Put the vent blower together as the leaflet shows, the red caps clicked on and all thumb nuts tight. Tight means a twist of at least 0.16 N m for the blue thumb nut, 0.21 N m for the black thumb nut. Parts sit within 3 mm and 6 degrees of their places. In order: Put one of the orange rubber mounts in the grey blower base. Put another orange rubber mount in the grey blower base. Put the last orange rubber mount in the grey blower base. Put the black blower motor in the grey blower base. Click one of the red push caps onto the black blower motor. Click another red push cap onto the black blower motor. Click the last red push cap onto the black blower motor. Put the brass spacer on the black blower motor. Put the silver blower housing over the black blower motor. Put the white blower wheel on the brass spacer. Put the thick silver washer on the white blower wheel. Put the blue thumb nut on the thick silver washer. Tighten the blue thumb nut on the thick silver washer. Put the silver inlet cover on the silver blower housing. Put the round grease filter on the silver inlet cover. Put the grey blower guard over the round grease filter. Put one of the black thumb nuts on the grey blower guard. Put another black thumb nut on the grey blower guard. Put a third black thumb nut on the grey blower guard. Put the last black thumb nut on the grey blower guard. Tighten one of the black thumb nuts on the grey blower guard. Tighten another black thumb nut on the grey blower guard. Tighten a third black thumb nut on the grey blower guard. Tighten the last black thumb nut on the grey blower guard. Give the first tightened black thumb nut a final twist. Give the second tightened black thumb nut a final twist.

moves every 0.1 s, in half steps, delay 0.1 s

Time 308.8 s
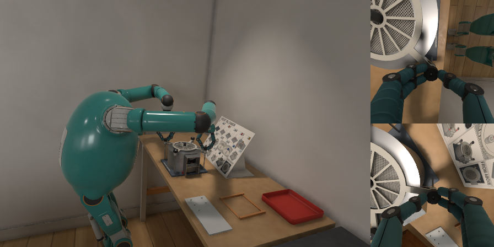C515 R539617558500600499596499472017t500483645i512517646m488517646e521562487 L480616586500600501404501474017t500517644i512483646m488483646e452553655

R503500501501610502500 L499500503502612499500
R502500499500608500500 L501498502500612500500e499504503
R502500499500602500500t500519491i500485494m500483493e499494498 L501498502500604500500t500481492i500515494m500516494
R502500499500564500500t500507497i500495498m500494498 L501498502500564500500t500493498i500505499m500506499
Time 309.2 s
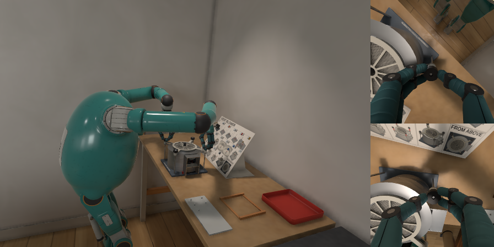C515 R540617559500600499544499410017t500483645i512517646m488517646e521563487 L480616587501600501417500555017t500517644i512483646m488483646e452555655

R502500499500522500500t500499500i500501500m500501500 L500500500500522500500t500501500i500499500m500499500
Rt500498500i500502500m500502500 L500500500t500502500i500498500m500498500
Rt500498500i500503500m500503500 Lt500503499i500497499m500497499
Rt500497500i500504500m500504500 Lt500503500i500496500m500496500
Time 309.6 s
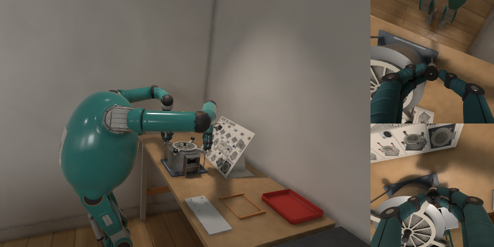C515 R540617559500600499517499402022t500480645i512519646m488519647e521562487 L480616587501600500436500576022t500520645i512481646m488481647e452556656

Rt500495500i500505500m500505500 Lt500505500i500495500m500494500
Lm500496500
Lt500503501
hold
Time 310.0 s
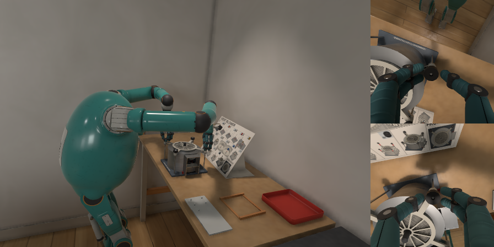C515 R540617559500600499517499402032t500475645i512524646m488524647e521562487 L480616587501600500435500576032t500525645i512476646m488476647e452556656

hold
Ri500500501
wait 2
R497500499500452500500 L500500500500452500500
R497500499500404500500 L499500498500404500500
R499500498500388500500 L499500498500386500500
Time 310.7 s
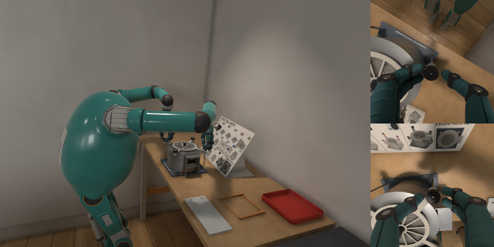C515 R540617559500600499551499414032t500475645i512524647m488525647e521562487 L480616587501600501413500549033t500526646i512476646m488475647e452555655

R499500498500386500500e501498497 L499500498500386500500
R499500498499382498500 L499500498498384501500e501486497
R499498498499384498500 L499500498498384501500
R499498498500384500500 L499498498500384500500
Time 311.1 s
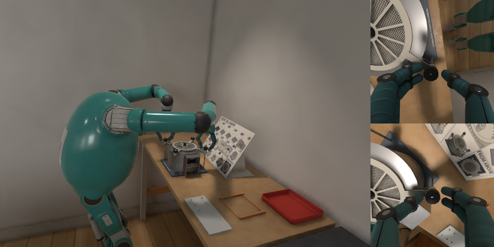C515 R540617558500600499596499473032t500475645i512524647m488525647e521562487 L480616586501600501403501475033t500526646i512476646m488475647e452554655

R499500498500384500500 L501498497500384500500
R502500499500384500500e499498498 L502500499498384501500e498486496
R502500499499386498500 L502500499498384501500
R502500499499386498500 L502500499500384500500
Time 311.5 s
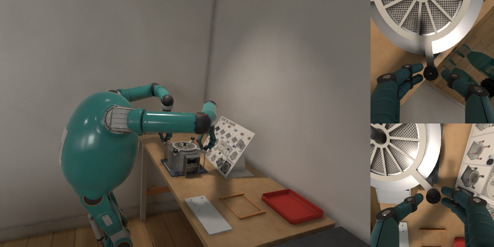C515 R540617558500600499582500557032t500475645i512524647m488525647e521563486 L480616586500600501457501410033t500526646i512476646m488475647e452551654

R501502497500384500500 L502502499500384500500
R504500498500384500500e500498500 L504500500500384500500
R504500500499384498500 L503500501500384500500
R503498501499384498500 L501500502500386500500e496482497
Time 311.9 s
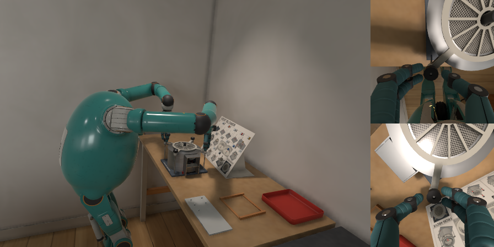C515 R540617557500600499509501600032t500475645i512524647m488525647e521563486 L481616586500600501543501410033t500526646i512476646m488475647e452549654

R501500502499384498500 L501500502500384500500
R501500502499386498500 L501498502500384500500
R501502502497384499500 L501500502500384500500
R501500502500384500500e501496502 L502500504500386500500e497484499
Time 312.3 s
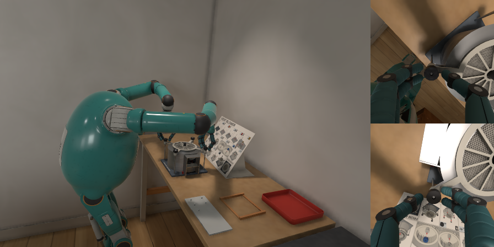C515 R540617558500600499429501571032t500475645i512524647m488525647e521564486 L481616586500600501597500475033t500526646i512476646m488475647e452546653

R501500502500384500500 L500500504500386500500
R501498502499384498500 L499500503500384500500
R501498502499384498500 L498500501500384500500
R501500502499386498500 L498500501499384498500e495484498
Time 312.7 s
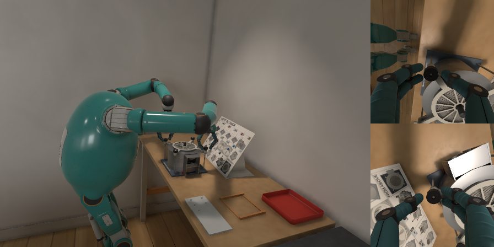C515 R541617558500600499402500480032t500475645i512524647m488525647e521564487 L481616587500600501575499567033t500526646i512476646m488475647e451543653

R498502501499392498500t500503501i500495500m500496500 L498500501499392498500t500496500i500504500m500504500
R498500501500434500500t500504501i500494500m500495500 L498500501498434501500t500495500m500505500
R500502500500476500500t500505500i500494500m500495500 L500502500498476501500t500495500i500504500m500505500
R500500500500496500500t500506500i500494500m500495500 L500500500t500495500i500504500m500505500
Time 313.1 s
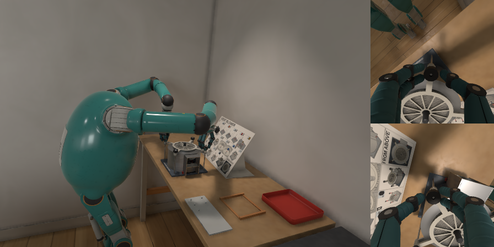C515 R541617559500600499425500434026t500478646i512520647m488521647e521564487 L481616587501600501532499595026t500522646i512479646m488479647e450541653

Rt500506500i500499500m500495500 Lt500495500i500504500m500505500
Rt500506500m500500499 Lt500495500i500504500m500501500
Rt500510496i500491497m500492497 Lt500500499i500505500m500500499
Rt500519491i500482493m500484494 Lt500489496i500507498m500509497
R500500500t500519491i500482493m500483494 L500500500t500480491i500514495m500517494
Rt500519491i500482493m500483494 Lt500479491i500514494m500517494
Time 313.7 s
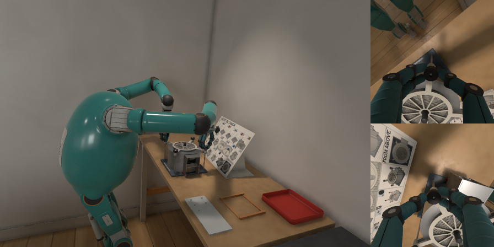C515 R541617559500600499425500434017t500483646i512517647m488518646e521564487 L481616587501600501531499595018t500518645i512483647m488482646e450541653

R500498500500508500500 L500500500500508500500i500514494
R500500500500544500500e502492499 L502500499500546500500
R502500499500584500500 L502498499500586500500e504506498
R501498497501604502500 L502498499502604499500
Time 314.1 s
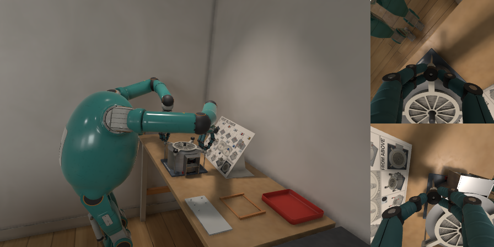C515 R541617558500600499407500462017t500483645i512517647m488518646e521563487 L481616587500600500561499579018t500517645i512483646m488482646e451542653

R501498497501606502500t500520490i500482493m500483494 L501500497502608499500t500478490i500516494m500518494
R501500497500606500500 L501500497500608500500t500481492i500514495m500516495
R500500500500606500500t500522489i500480492m500481493 L501500497500608500500t500478490i500516494m500517494
R500498500500606500500t500523488i500479491m500480492 L499500498500608500500t500475488i500518493m500519492e503508501
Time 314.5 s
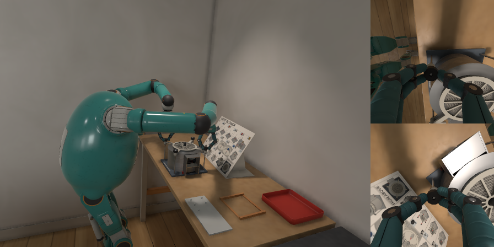C515 R540617558500600499409500540017t500483645i512517647m488518646e521564487 L481616587501600501600499510018t500517645i512483646m488482647e451546654

R500500500502608499500t500526486i500477490m500478491e501494497 L499500498500608500500t500473486i500520491m500522491
R500500500502606499500 L498500496502608499500m500521491
R500498500500606500500 L498500496502608499500
R500498500501608502500 L497498499500608500500
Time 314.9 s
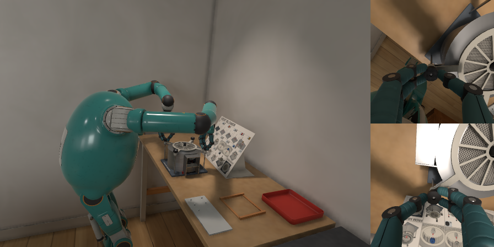C515 R540617558500600499466501594017t500484645i512517647m488518646e521563486 L481616586501600501575500434017t500517645i512483646m488483646e452548654

R500500500501608502500 L497498499500610500500e499508503
R500498500500606500500 L497500499500608500500
R501498502500606500500e498492501 L497500499500608500500
R501500502500608500500 L496500500500608500500
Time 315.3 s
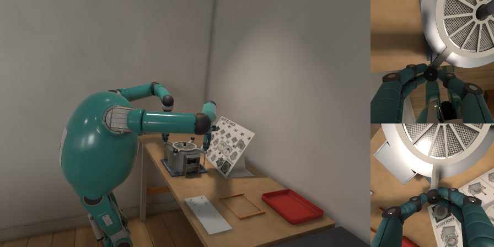C515 R540617558500600499544501590017t500484645i512517647m488518646e521563486 L481616586500600501503501400017t500517645i512483646m488483646e452550654

R501500502500608500500 L496500500502610499500
R503500501500608500500 L496500502500610500500e499506503
R503500501500606500500 L496500502500608500500
R503500501500606500500 L496498502500608500500
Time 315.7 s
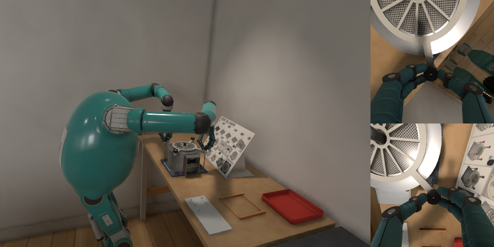C515 R539617558500600499595500530017t500483645i512517647m488518646e521563487 L480616586501600501429501430017t500517645i512483646m488483646e452552655

R503500501500608500500e499494498 L497498504502608499500
R502500499500608500500 L499500503502608499500
R502500499500608500500 L499500503501610502500
R502500499501608502500 L499498503501608502500e499504503
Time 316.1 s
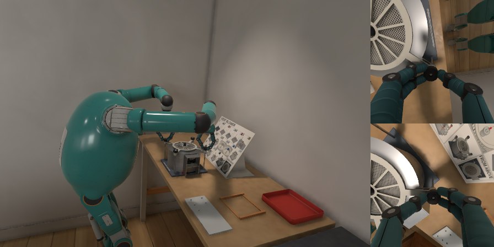C515 R540617559500600499587499451017t500483645i512517647m488518646e521563487 L480616586500600501400500505017t500517645i512483646m488483646e452555655

R502500499501608502500 L501498502500608500500
R502500499500606500500e500494500 L502500504502608499500
R502500499500600500500t500520491i500483494m500484494 L501498502502602499500t500480491i500515494m500516494
R502500499500562500500t500507497i500494498m500494498 L501498502500564500500t500493497i500505498m500506498
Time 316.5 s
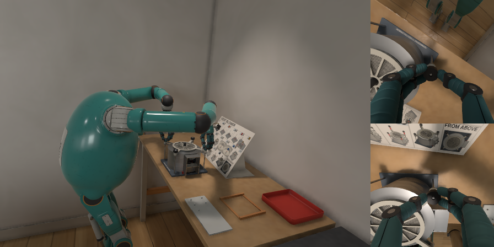C515 R540617559500600499535499406017t500483645i512517647m488518646e521563487 L480616587501600501427500569017t500517645i512483646m488483646e452556655

R502500499500522500500t500499500i500501500m500501500 Lt500501500i500499500m500499500
R500500500t500498500i500502500m500502500 Lt500502500i500498500m500498500
Rt500498500i500503500m500503500 L500500500500500500500t500503500i500497500m500497500
Rt500497500i500504500m500504500 Lt500504500i500497500m500497500
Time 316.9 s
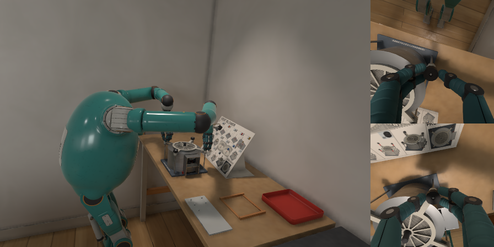C515 R540617559500600499517499402023t500480645i512519647m488520647e521562487 L480616587500600501442500581023t500520645i512480646m488480647e452557656

Rt500494500i500506500m500506500 L500500500t500506500i500495500m500495500
Rt500495500m500503500 Li500497500m500497500
Rt500497500 Li500498500
hold
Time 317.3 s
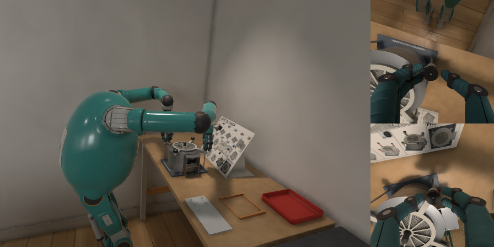C515 R540617559500600499518499402033t500474646i512525647m488524647e521562487 L480616587500600501442500581033t500526645i512476646m488476647e452557656

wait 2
R499498498500450500500 L500500500500452500500
R497498499500402500500 L499500498500402500500e499486498
R497500499500386500500 L498500496500386500500
R497500499499386498500 L499500498500386500500
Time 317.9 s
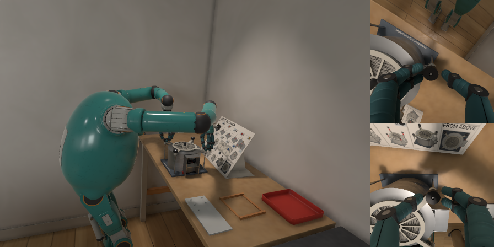C515 R540617559500600499560499420033t500474646i512525647m488524647e521563487 L480616587501600501411500546033t500526645i512476646m488476647e452555655

R499502498499384498500e501498497 L499500498498384501500
R499500498500384500500 L501498497498384501500
R501498497500384500500 L501500497500384500500e501486497
R501498497499384498500 L501500497500384500500
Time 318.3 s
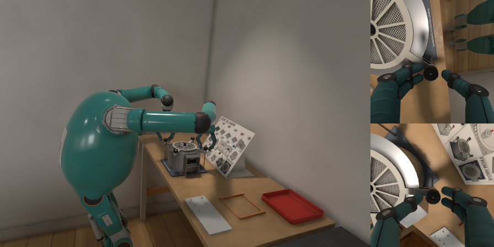C515 R539617558500600499599500485033t500474646i512525647m488524647e521563486 L480616586500600501404500471033t500526645i512476646m488476647e452554655

R501500497499386498500 L502500499500384500500
R500502500500384500500e500498500 L502500499500384500500
R502500499500384500500 L502500499500384500500
R504498498499384498500 L502500499500384500500e497484499
